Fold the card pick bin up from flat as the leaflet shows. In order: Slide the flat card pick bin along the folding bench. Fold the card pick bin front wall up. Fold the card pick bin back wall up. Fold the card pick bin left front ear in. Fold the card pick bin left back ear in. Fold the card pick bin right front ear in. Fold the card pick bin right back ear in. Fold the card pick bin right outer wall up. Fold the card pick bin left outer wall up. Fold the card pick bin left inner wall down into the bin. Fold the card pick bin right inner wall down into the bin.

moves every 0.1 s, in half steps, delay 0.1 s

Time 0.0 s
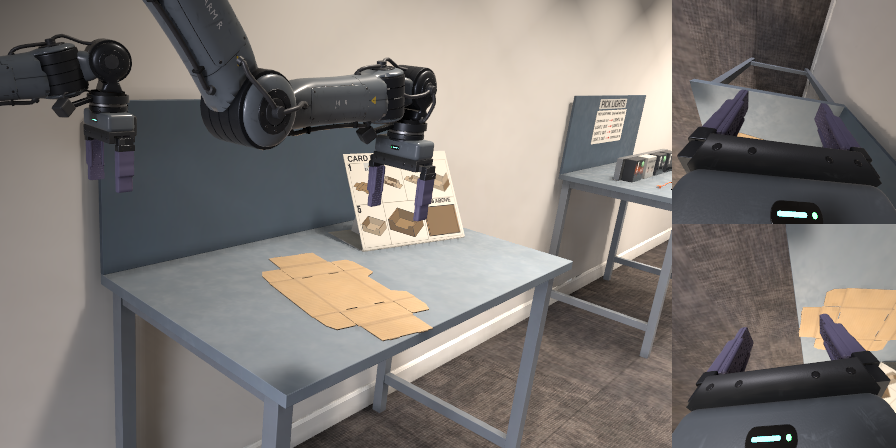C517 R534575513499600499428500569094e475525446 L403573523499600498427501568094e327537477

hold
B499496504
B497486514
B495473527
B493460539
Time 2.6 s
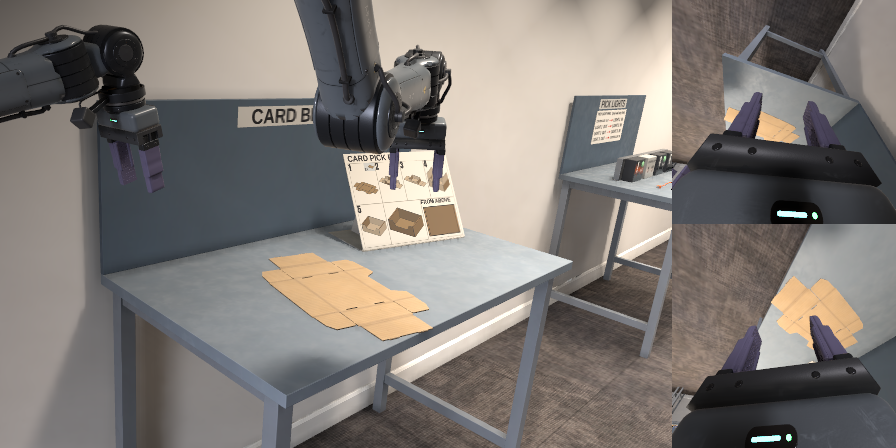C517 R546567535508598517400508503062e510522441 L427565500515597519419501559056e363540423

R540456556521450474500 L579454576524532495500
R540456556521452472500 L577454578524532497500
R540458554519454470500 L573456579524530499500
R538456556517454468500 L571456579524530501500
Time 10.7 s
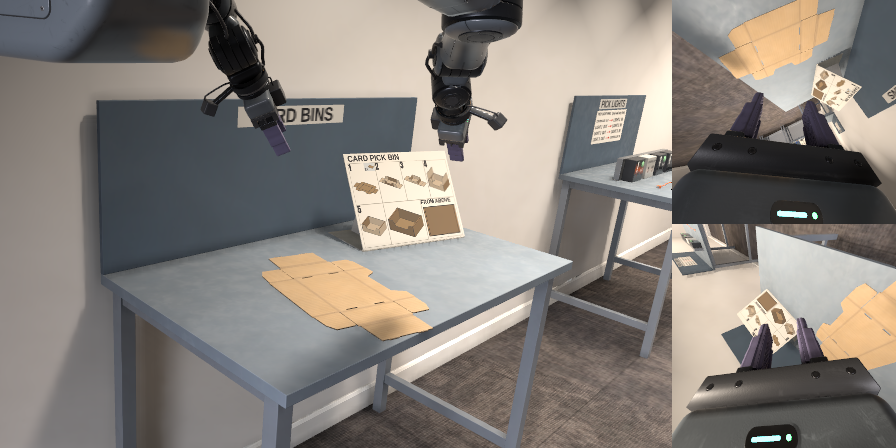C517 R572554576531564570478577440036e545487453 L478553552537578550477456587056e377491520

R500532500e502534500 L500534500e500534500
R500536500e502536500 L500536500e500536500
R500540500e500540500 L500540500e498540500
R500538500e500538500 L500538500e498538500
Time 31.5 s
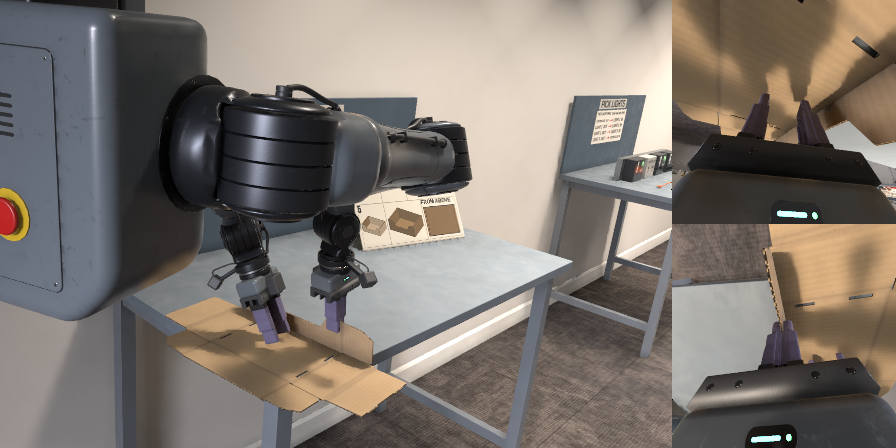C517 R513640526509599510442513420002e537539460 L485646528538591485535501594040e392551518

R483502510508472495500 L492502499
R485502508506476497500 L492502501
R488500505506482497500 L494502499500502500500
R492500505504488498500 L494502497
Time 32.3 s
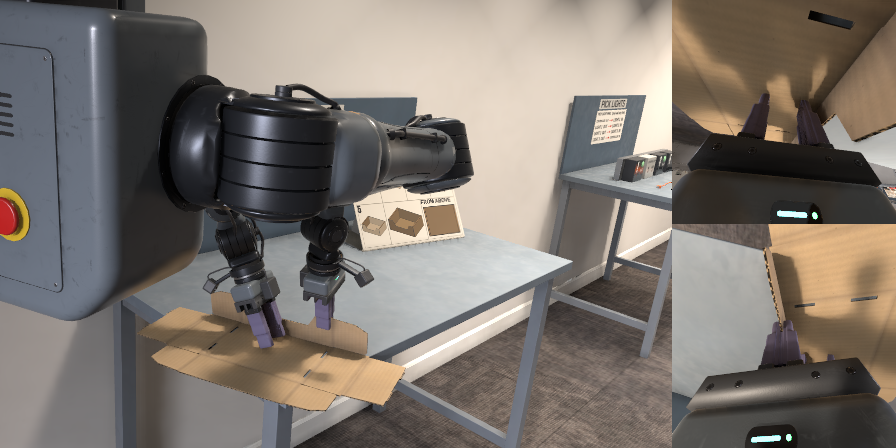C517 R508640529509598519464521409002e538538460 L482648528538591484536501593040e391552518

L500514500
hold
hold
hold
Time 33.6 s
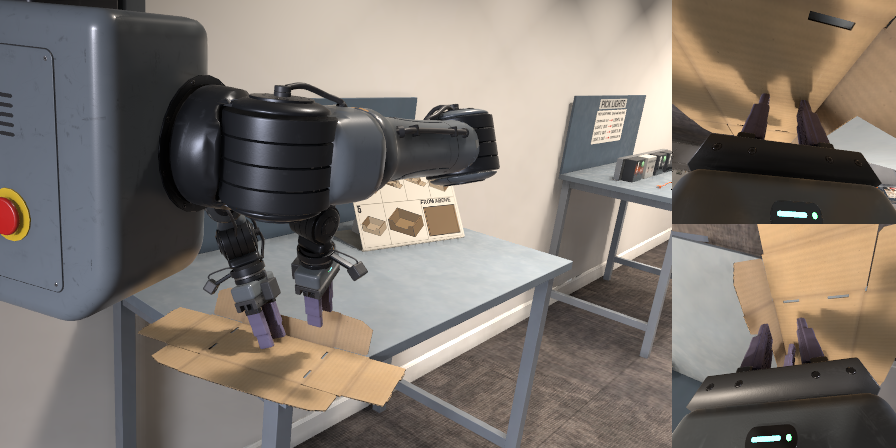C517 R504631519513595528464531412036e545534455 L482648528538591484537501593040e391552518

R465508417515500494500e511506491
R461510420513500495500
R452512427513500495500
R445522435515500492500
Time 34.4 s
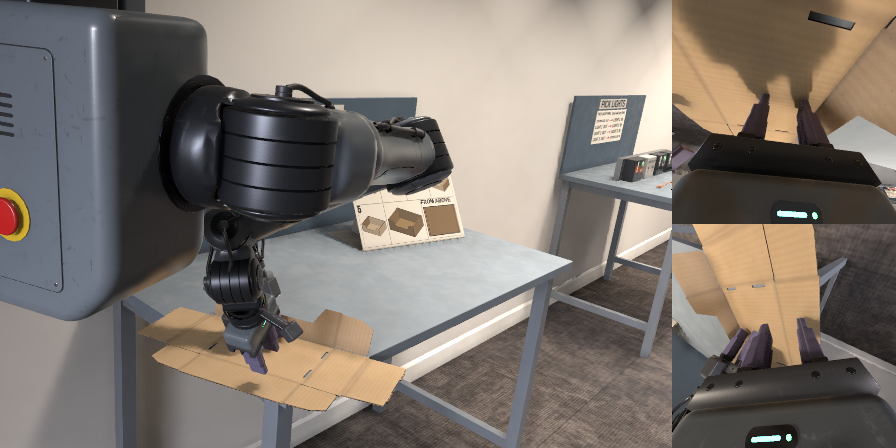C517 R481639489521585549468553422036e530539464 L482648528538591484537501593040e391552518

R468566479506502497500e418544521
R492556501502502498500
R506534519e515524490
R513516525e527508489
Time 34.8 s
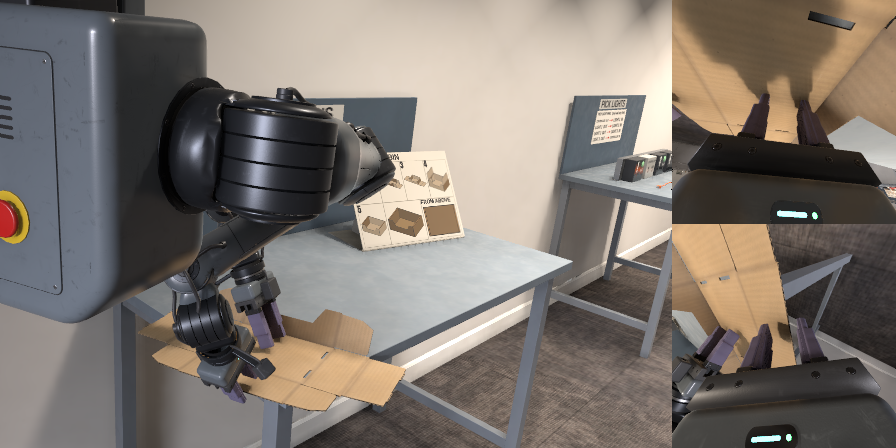C517 R475651487524582553469558424036e511546471 L482648528538591484537501593040e391553518

R510504519
R505486513
R503470510
R503458514
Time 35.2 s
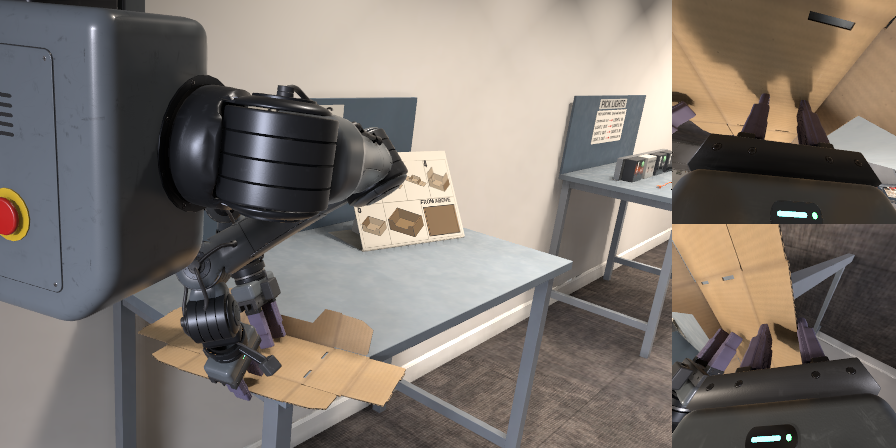C517 R477650491524582552469557424038e515546469 L483648528538591484536501593040e391552518

R506452519 L498514496
R511448529
R514450537e522452500
R517460542e522456498
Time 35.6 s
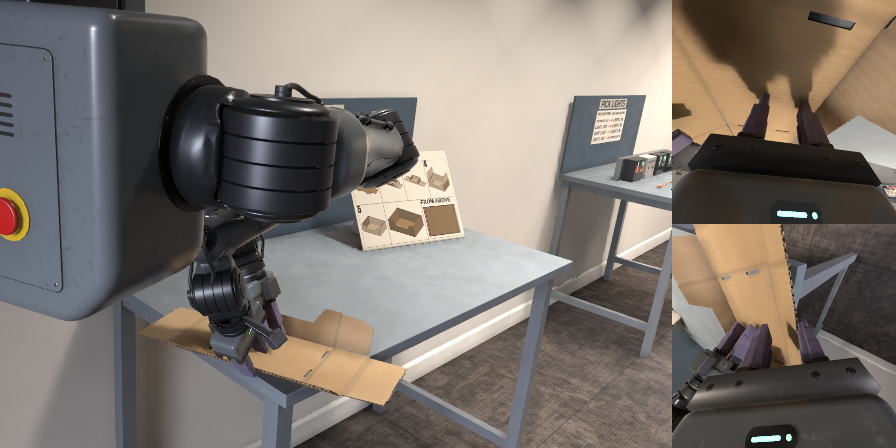C517 R478640495523582552469557424038e519539469 L483648528538591484536501593040e391552518

R517470546
R519480548
R521490550
R521500550
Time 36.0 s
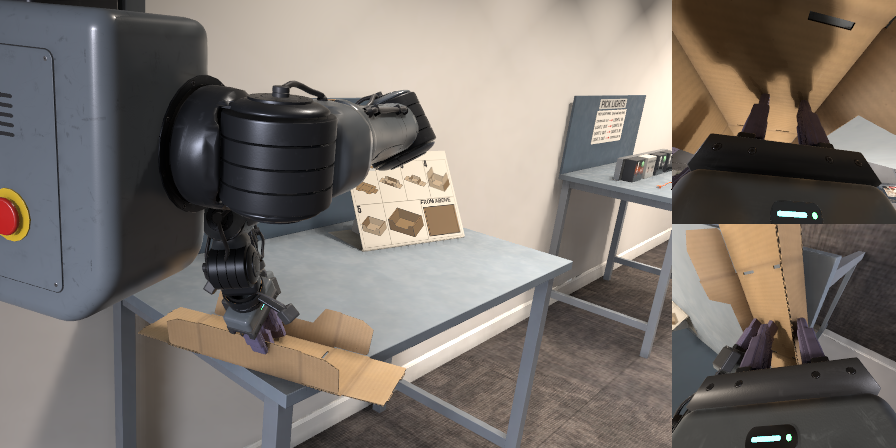C517 R482635504523582552469557424037e524532468 L483648528538591484536501593040e391552518

R521508546502500500500
R518516536
R515520529e500506498
R510518521
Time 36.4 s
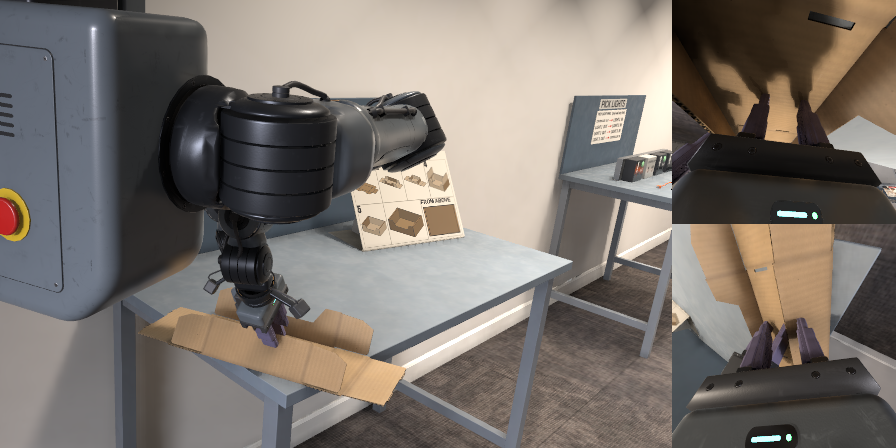C517 R486637513523582552469557424036e527532466 L483648528538591484536501593040e391553518

R505510512
R497492486
R488476465500500500500
R483476452492500503500
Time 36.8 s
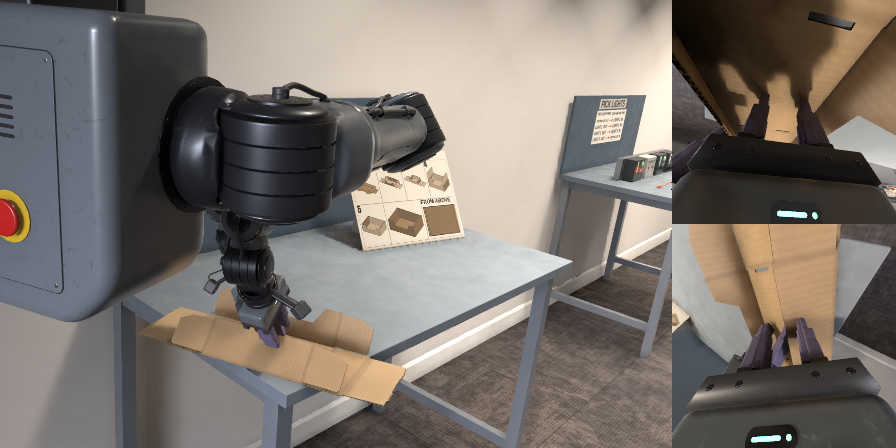C517 R486637513523582552469557424036e527532466 L483648528538591484536501593040e391553518

R481484450483500506500e504484498
R481492454477500509500e508484497
R482494460475502511500
R484484467475502511500
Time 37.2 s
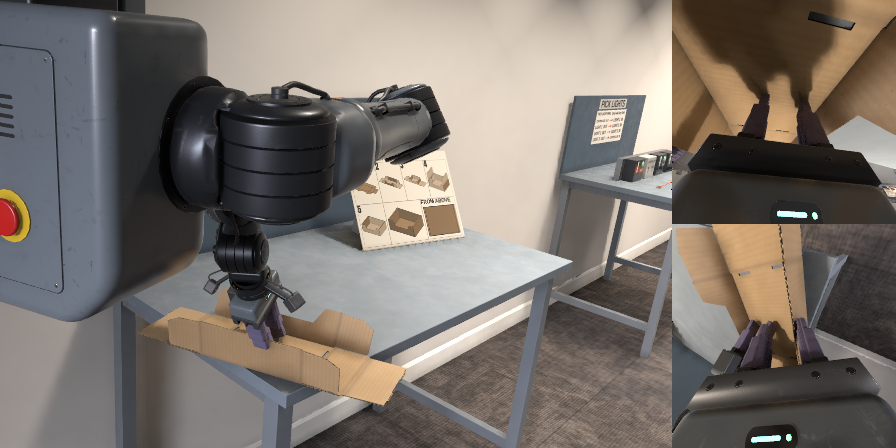C517 R482634503519589541467545417036e528529466 L483648528538591484536501593040e391553518

R495470476475500511520 L497512494500500502540
R535472488483500506500 L495504487500502502540
R574482498492500503500 L492496479500502500540
R586492517 L491492475500502500540
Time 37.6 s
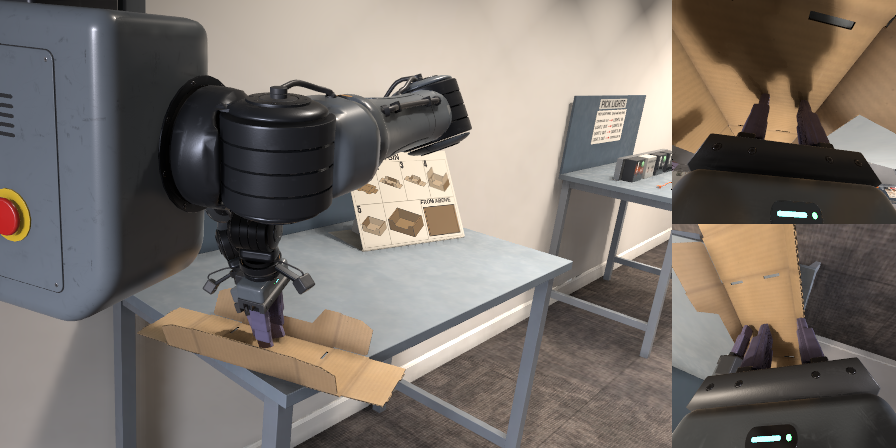C517 R486629499513595527464531412037e535525462 L482648527537591484537501593042e391552518

R585496539e548486461 L492492479500500500535
R577498560e529490475 L493498487e490494503
R570498569e518498484 L493502489
R566500571502500500500e509502493 L497506494
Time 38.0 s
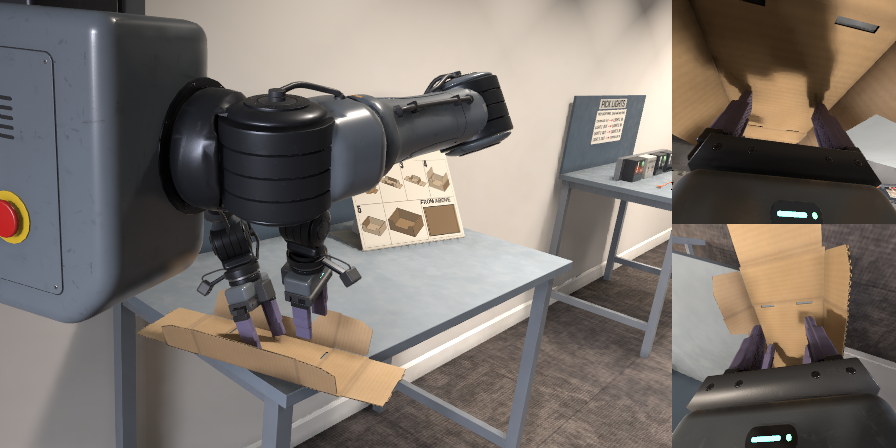C517 R503628508513595527464530412056e546522453 L480647523538591484537501593084e387552519

R564504572e502502498 L500510498
R564504572 L500512500
R564504574502500498500 L500512500
R564502574504500498500
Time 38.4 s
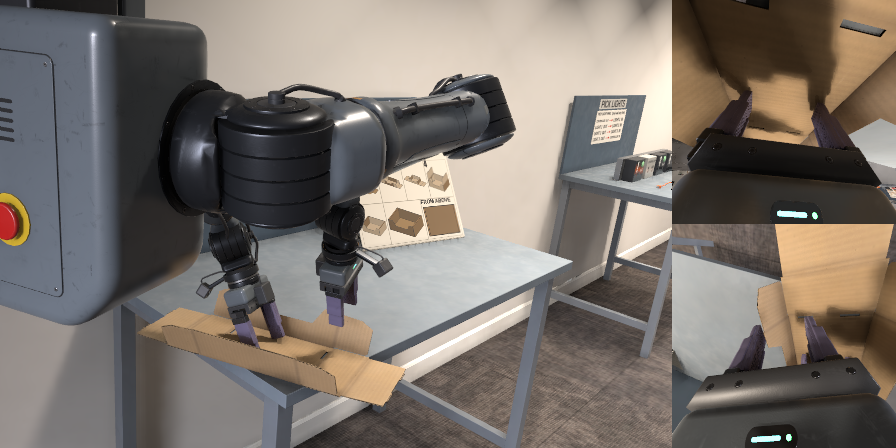C517 R518629524513595528464530412056e547523452 L480648522538591484537501593084e387552519

R564504572 L498514500
R564508570502500500500e478518520
R559520564504500500500e472520523
R539552546e472546523
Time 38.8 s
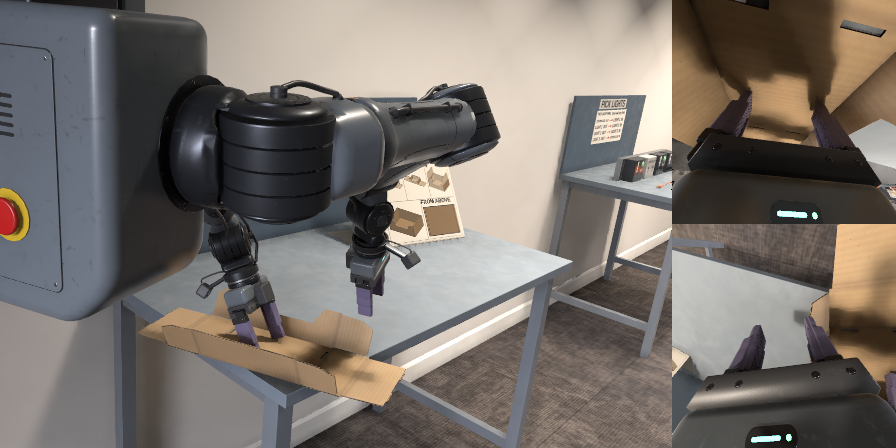C517 R532630540513595529464532412056e543527456 L480648522538591484537501593084e387552518

R521576524504500498500e481572512
R507554507e492552503
R502520502
hold
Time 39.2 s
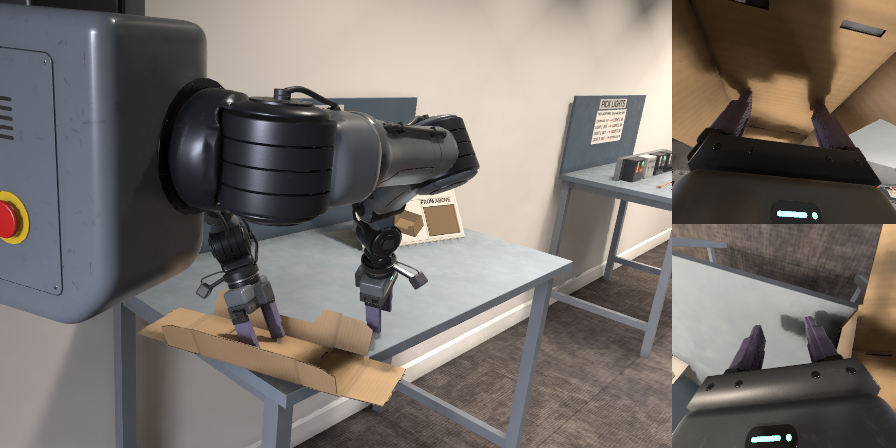C517 R537641545514594531465534413056e538537459 L480648522538591484537501593084e387552519

hold
hold
hold
R484504465494500503500
R467508435488500505500
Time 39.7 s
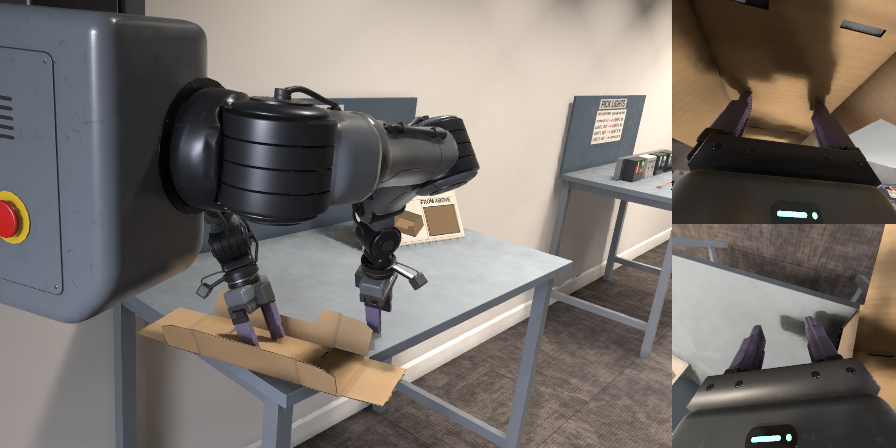C517 R536642545514594531465534413056e538538459 L480648522538591484537501593084e387552519

R459504432487500505500
R454502445485500506500
R446500468483500508500
R438500488483500508500e461498530
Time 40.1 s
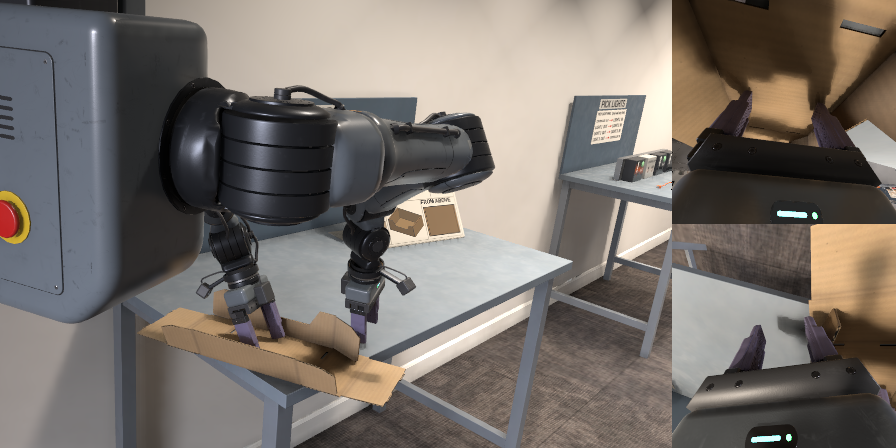C517 R527642532510597521463523410056e543536456 L480648522538591484537501593084e387552519

R432500507485500506500
R432498519488500503461
R437496515492500503500
R442492506
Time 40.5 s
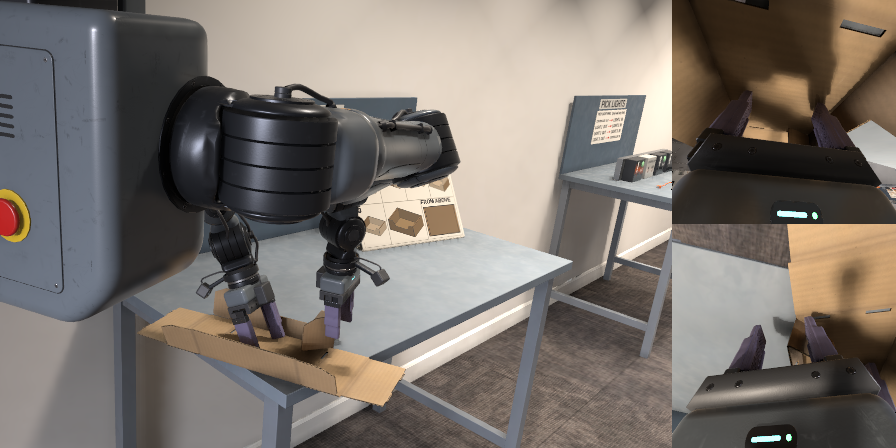C517 R513642533506599510463512408056e533537463 L480648522538591484537501593084e387552519

R461494494496500502500
R476496484496500502500
R487500487496500502500
R495502494
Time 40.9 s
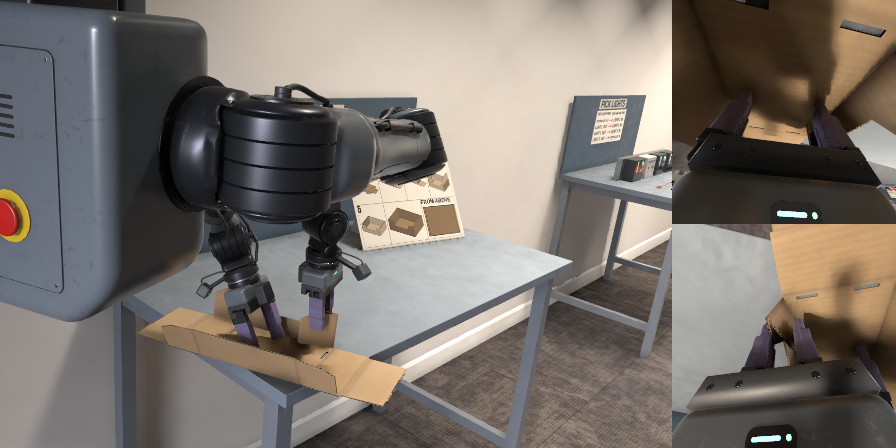C517 R505641532505600508463510408022e529537465 L480648522538591484537501593084e387552519

hold
R498502498500500500495
hold
R500504500500500500540
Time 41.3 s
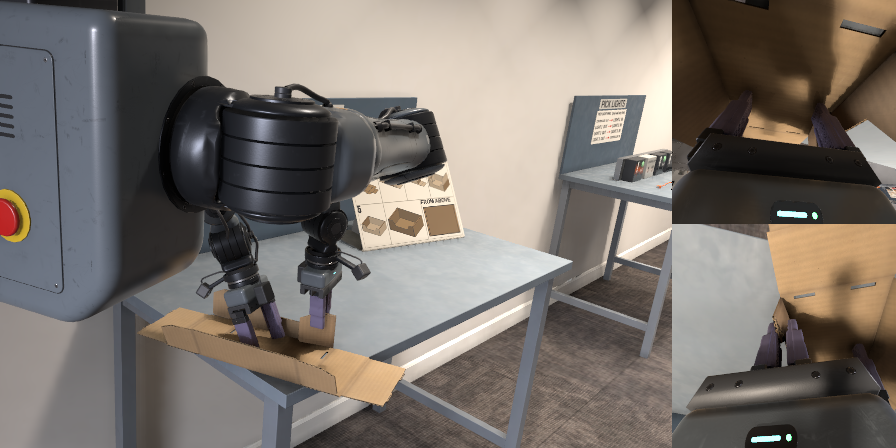C517 R505641532505600508463509408014e528537465 L480648522538591484537501593084e387552519

R508504503502500500540
R523504506504500500540
R542502502504500498538
R556496496504500498500
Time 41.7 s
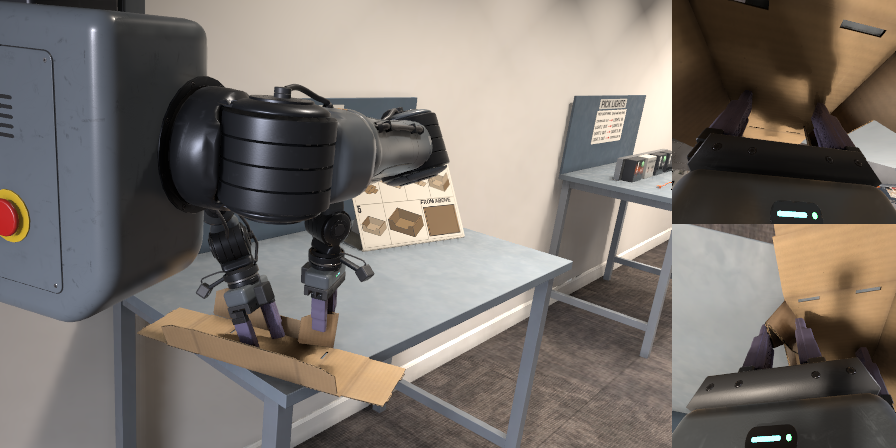C517 R508641533505599509463511408040e529537465 L480648522538591484537501593084e387552518

R565492487e542484475
R567488473502500500500e553478466
R540476445504500500500e568472455
R508464425506500497500e570466444
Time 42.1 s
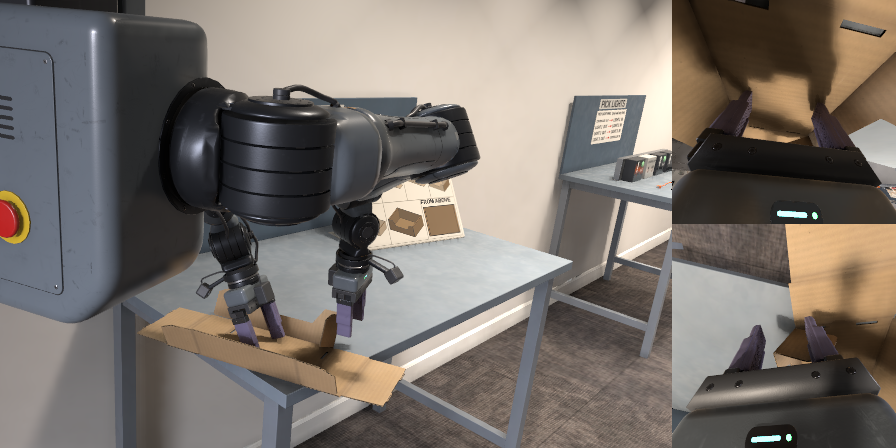C517 R522639528506599512463513408057e538534459 L480648522538591484537501593084e387552519

R489464415506500497500e564468443
R482472411506500497500e551476448
R476484410e541486455
R470492409502500500500e532494462
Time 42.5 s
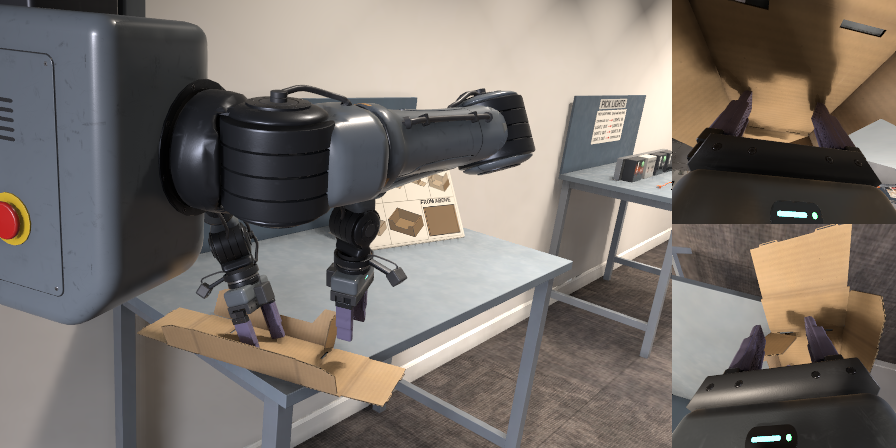C517 R519632509508598516463518409057e552527447 L480648522538591484537501593084e387553519

R468494411e525494469
R470500409e521500472
R472496410500500500500e519500474
R472500410e516504478
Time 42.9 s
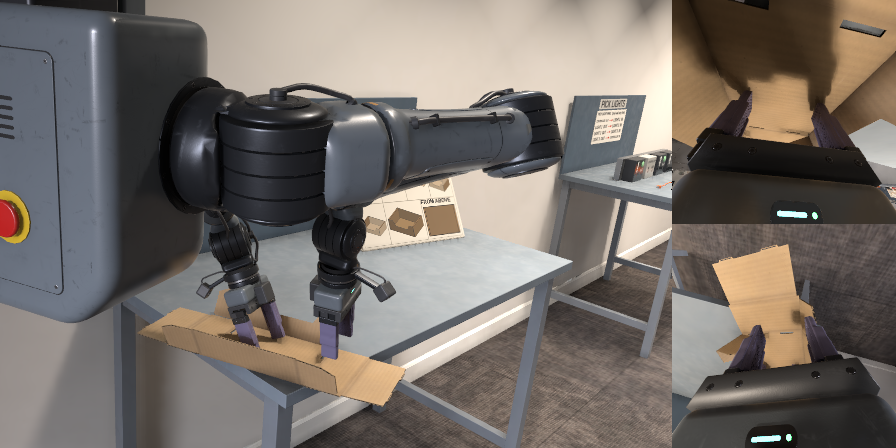C517 R512630490508598518463520409057e559526439 L480648522538591484537501593084e387552519

R470504411502500500500e511506487
R471516415
R482546444
R494570481
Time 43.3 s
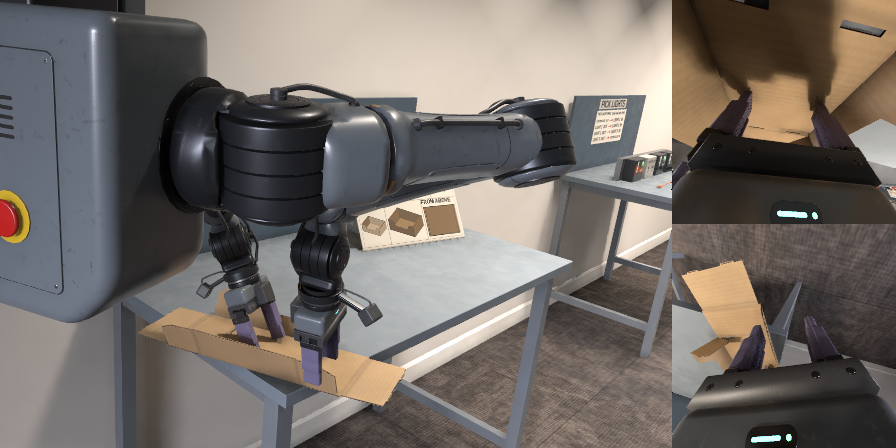C517 R506632471509598519463521409057e561528435 L480648522538591484537501593084e387552519

R507556523498500500500
R516526555496500500500
R511508565496500500500e483494526
R498504561496500502500e477492533
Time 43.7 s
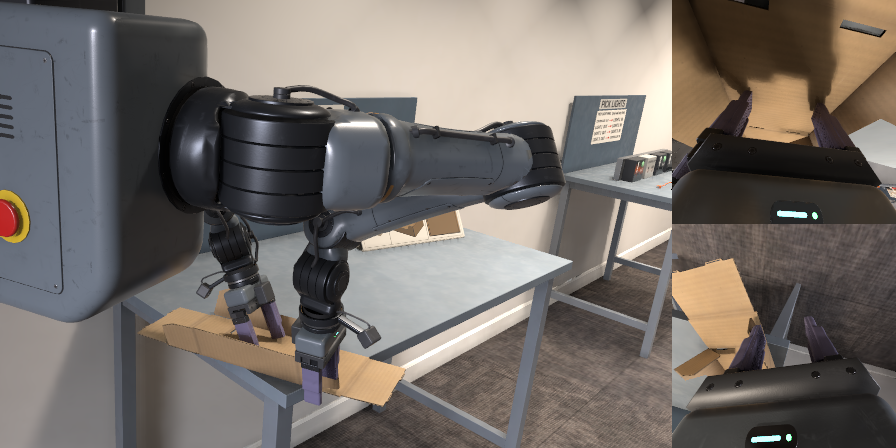C517 R508643478509598517463519409056e560535437 L480648522538591484537501593084e387552519

R477504551
R458502541
R443498534496500502500
R435498529492500503460
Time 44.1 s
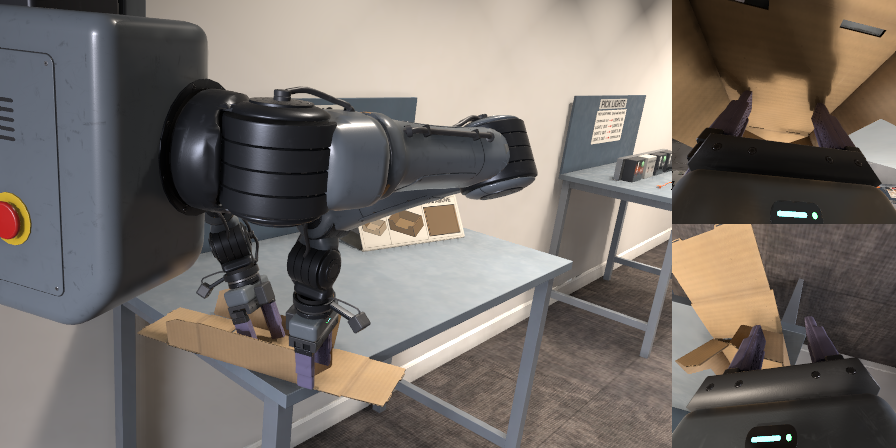C517 R503642489508598516462517409057e554535445 L480648522538591484537501593084e387552519

R440496526490498503500
R453492529492498503500
R473492527492500503500
R488496521492500505500
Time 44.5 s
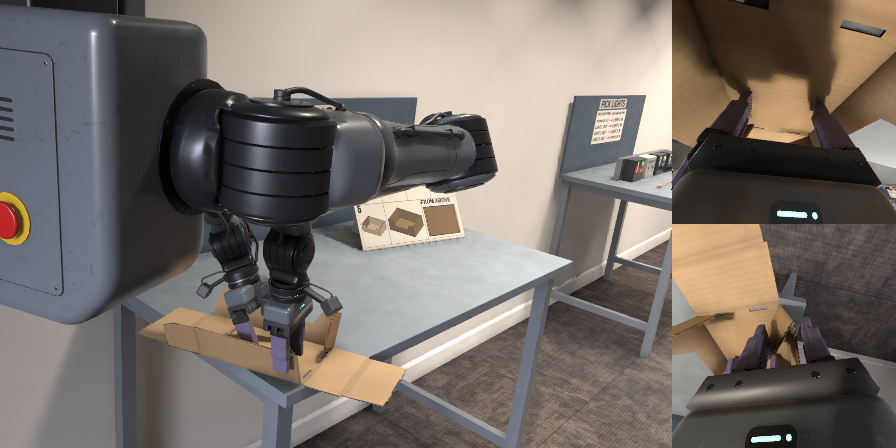C517 R492641495506599509463511408039e544536455 L480648522538591484537501593084e387553519

R494500517496500504481
hold
R496506498500500500540
R501506488506500497540
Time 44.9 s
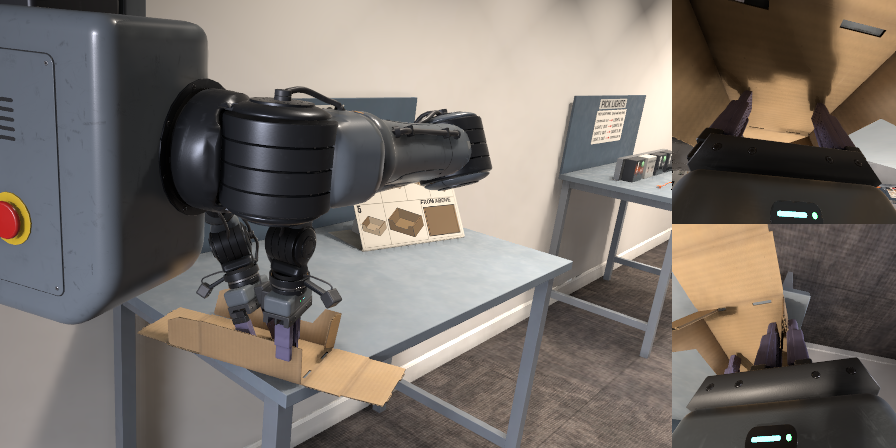C517 R491640498504600506463507408014e542536456 L480648522538591484537501593084e387552519

R508504477510500497540e515492488
R526502465508500497540e529492475
R542498461506500497500e542494463
R558494462e551490452
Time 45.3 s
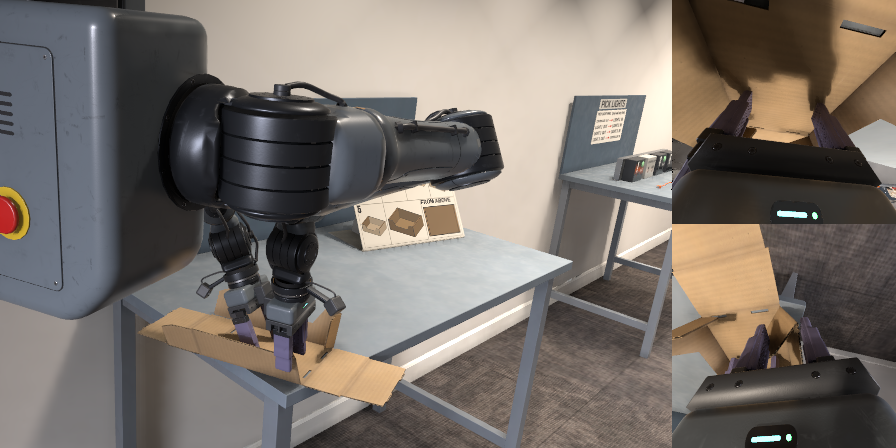C517 R495640493506599512463513408052e545534454 L480648522538591484537501593084e387552518

R565484469500500500524e551480448 L496508500500500502472
R542448496 L479478506507498507500
R505420526496500500500 L460442516513496511500
R481432562492500503500 L452426541519496512500
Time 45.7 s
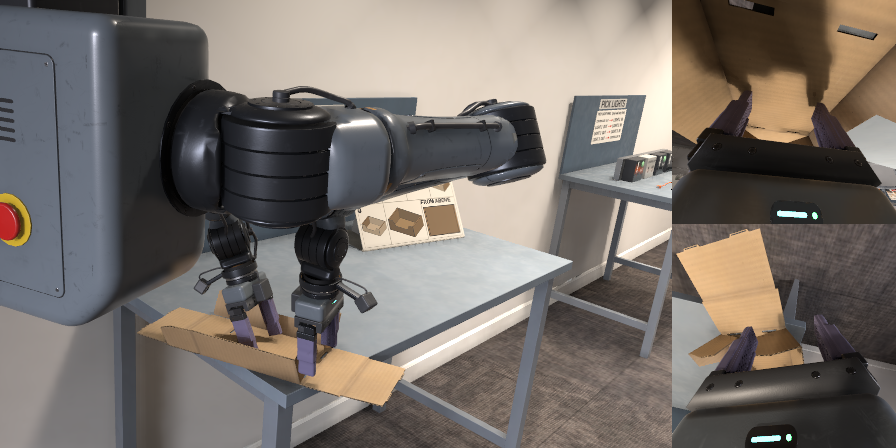C517 R505633489506599512463513408080e555530444 L477645523535593487536499593081e386551519

R473464587488500503500 L452434559520496514500e479438510
R468492596487500505500 L457444571520496514500e489442507
R464514594487500505500 L461454583522496514500e496452504
R471550567490500503500 L463468590522496514500e506464503
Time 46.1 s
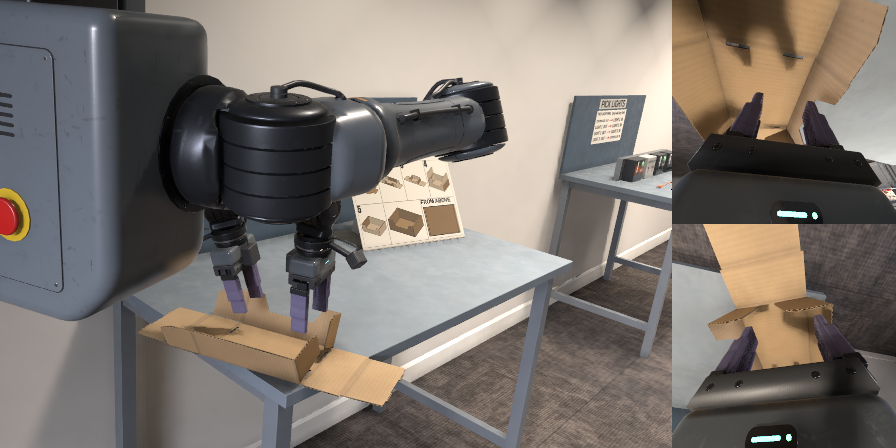C517 R499626507503600503462504407080e545525454 L467631537526596503534488593056e380538522

R482582538496500502500 L466478594522498514500
R495604513e468562520 L470492594521498512500
R502602502e475556511 L476500597521498512500
R502574500 L480512597519498512500
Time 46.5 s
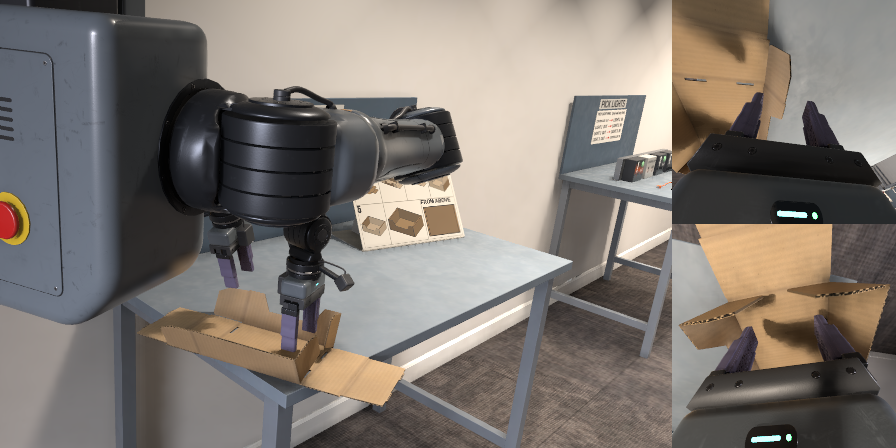C517 R496644515501600499462499407080e533535463 L460627557517597519534476591056e382532522

R502538500 L482524590517498510500
R502520500 L489554566515500504500
R500514500 L496574537510500501500
R500510498 L498556514
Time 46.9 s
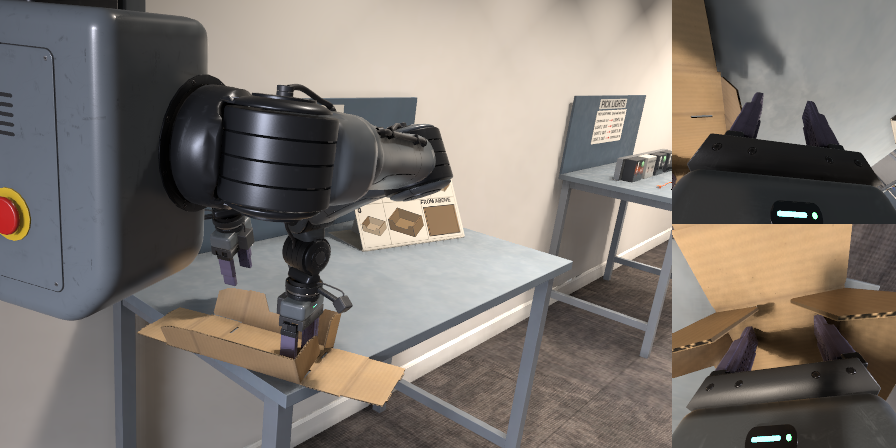C517 R496652515501600500462500407080e531542463 L457635575511595530535468588056e389535521

hold
hold
hold
L489508469494500503500
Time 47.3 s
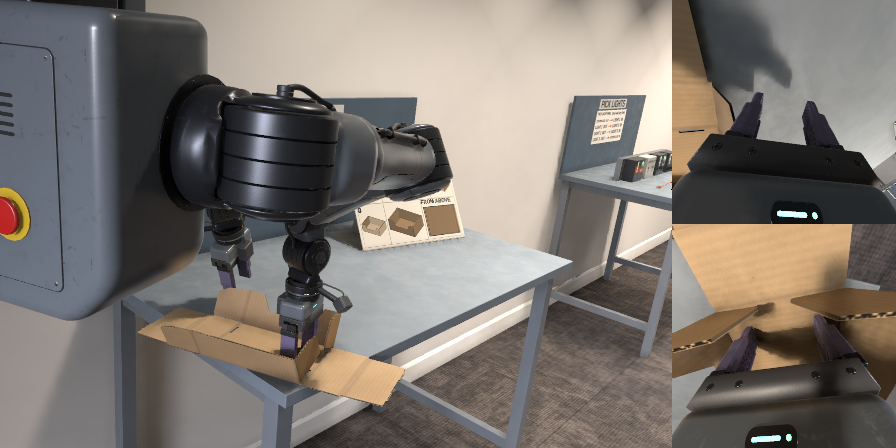C517 R496652515501600500462500407080e531542463 L457639576511594532535467588056e391540520

L479512440488500503500
L482510429487500505500
L497506432485500506500
L522502441483500506500e530494497
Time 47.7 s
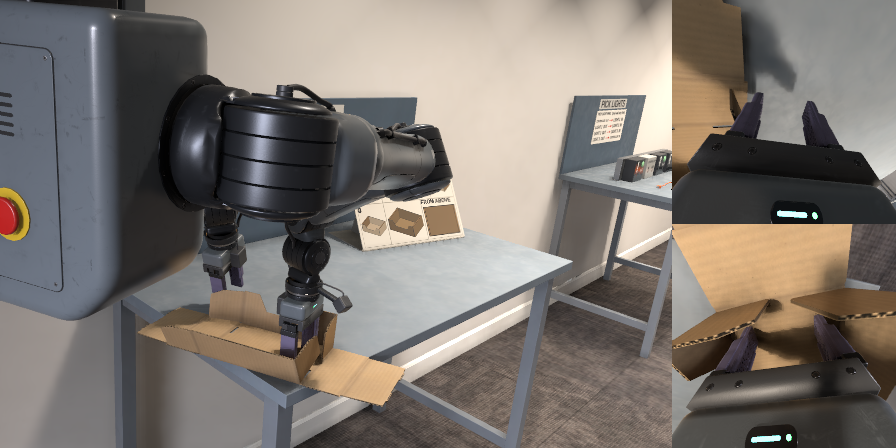C517 R496652515501600500462500407080e531542463 L454641564508597524536475590056e387540521

L539500452483500508500
L554496462485500508500
L561494469488500505461
L555492468492500503500
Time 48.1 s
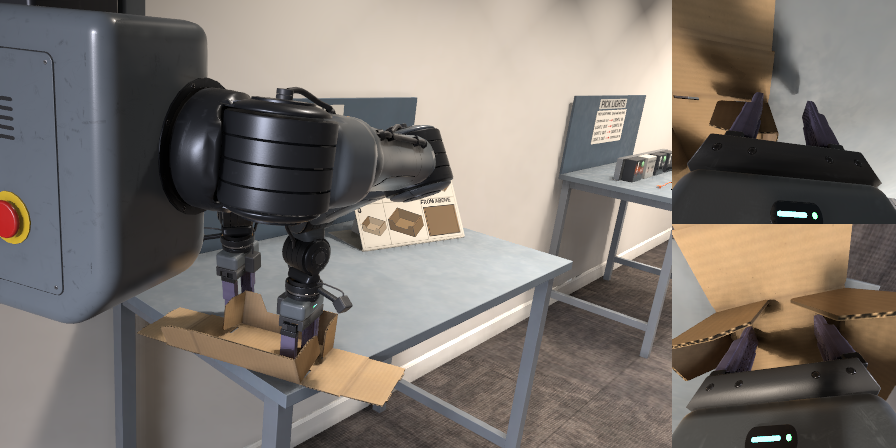C517 R496652515501600500462500407080e531542463 L463641555503599513537487592056e397540519

L546488463
L524492465496500500500
L507496471496500500500
L500498482
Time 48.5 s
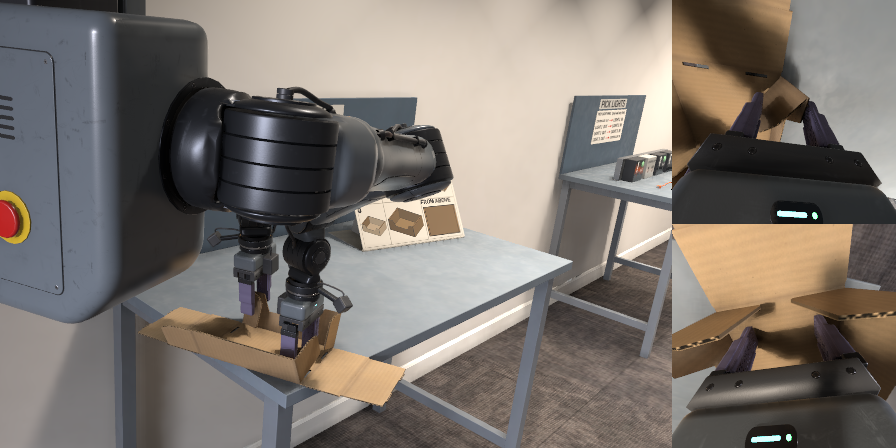C517 R496652515501600500462500407080e531542463 L471639547502600509537491592056e405540516

L499500492498500500500
hold
L498504498498500500468
L498504498
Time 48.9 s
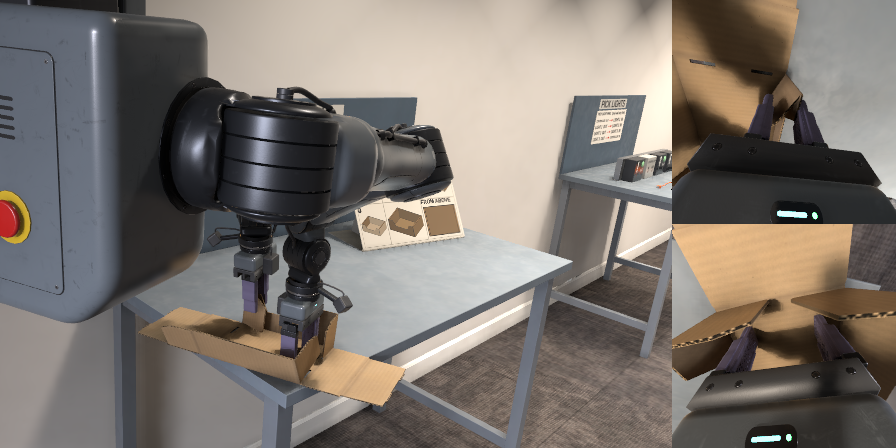C517 R496652515501600500462500407080e531542463 L471639546502600508537492592024e405540517

hold
hold
L496504500500500500540
L491504507502500500540
L482504518504500500540
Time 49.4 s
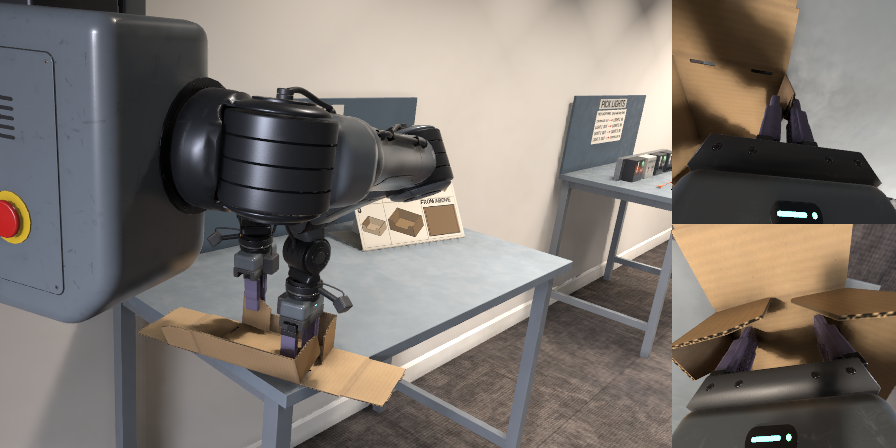C517 R496652515501600500462500407080e531542463 L471639546502600508537492592014e405540517

R500510496 L465502532504500500540
L456498537504500498533
L439492535
L428488522e433478517
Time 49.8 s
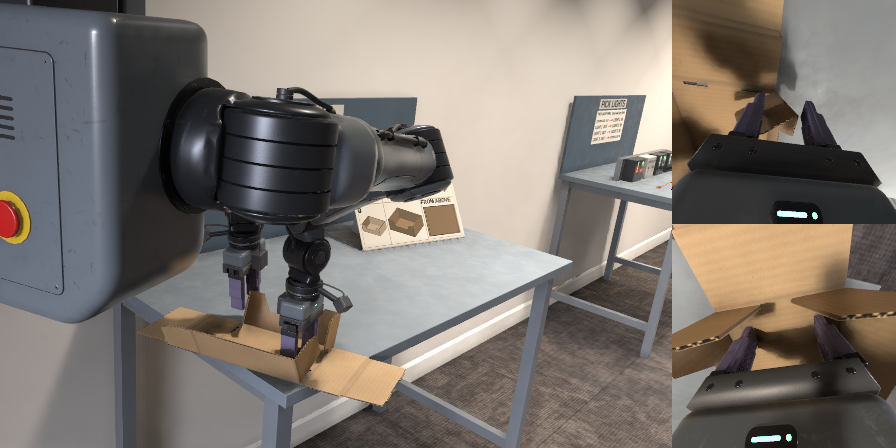C517 R496652516501600500462500407080e531542463 L463638553503599511537489592054e399539518

L432476487504500500500
L442466450506500497500
L448468429506500497500
L452474425506500497500
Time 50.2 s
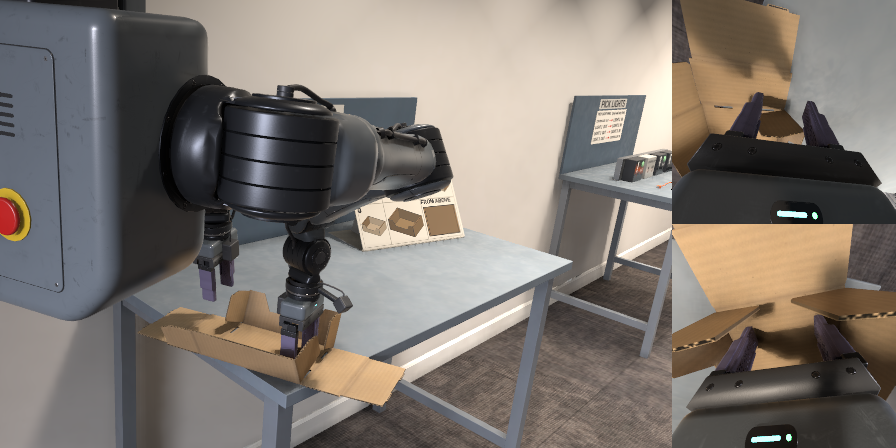C517 R496652516501600500462500407080e531542463 L449632548504599514537485592056e382534522

Re500508500 L455484420e444486500
L457492418502500500500e457490497
L461496416e464496498
L461496414e470498497
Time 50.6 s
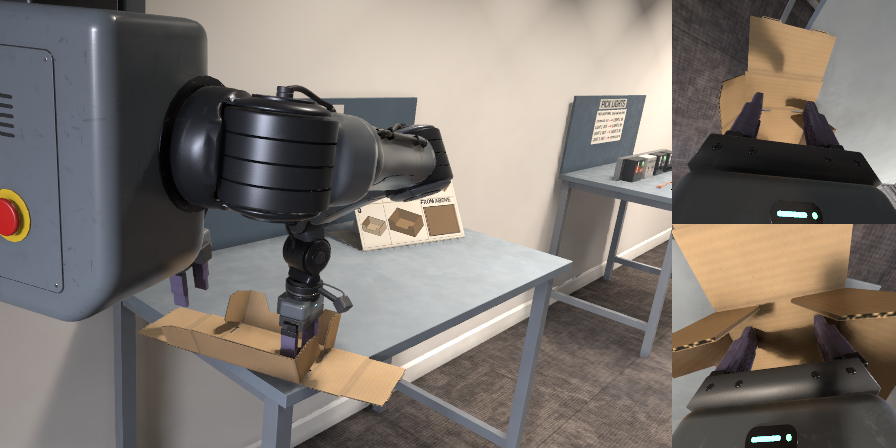C517 R496652516501600500462500407080e531542463 L439629528506598518537481591056e366531522

L458498410500500500500e474502497
Re496504502 L460498412502500500500e482504498
L459504414e488508499
L461514422500500500500e496514496
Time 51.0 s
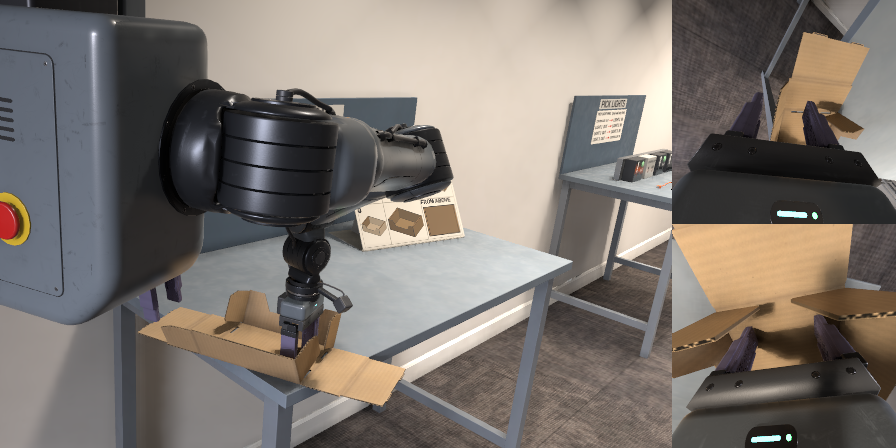C517 R496652516501600500462500407080e531542463 L431628511506598519537480591056e362531521

L472546449e500536498
L490568483e506546497
L512556521e508532499
L527528549496500500500
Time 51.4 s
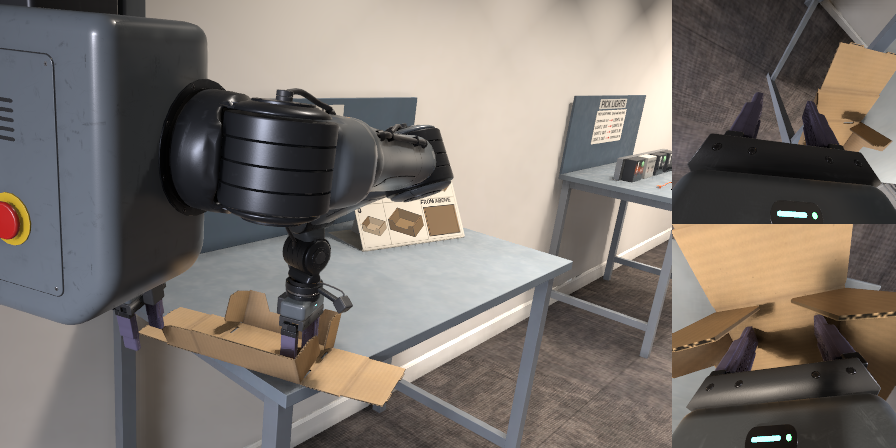C517 R496652516501600500462500407080e531542463 L427639503506598519537480591056e362538521

L538510554
L543502544496500502500
L552498521
L559498502498500500500
